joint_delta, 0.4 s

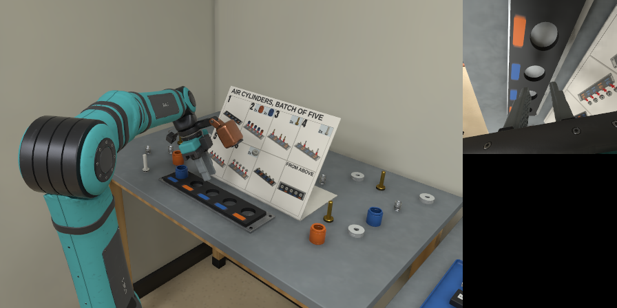R joints -56 -14 118 -24 80 104, 376 313 78, 30 -27 -91, 67 74 0, 30. Base. Camera 12 -708 664, 35 83 -43, 92 -39 1

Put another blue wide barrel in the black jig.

R449519468486456369500
